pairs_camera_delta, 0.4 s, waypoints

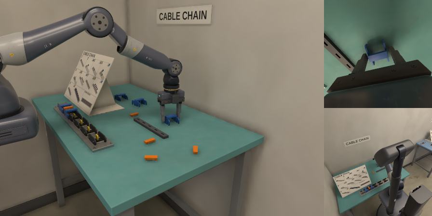R 39 41 1053, -1 94 33, 90 -14 42, 66. Base. Camera 414, 1 -94 -33

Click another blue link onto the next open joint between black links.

position x=+0 y=+0 z=+0 grip=-40 | base forward=+0 left=+0 turn_left=+0.0
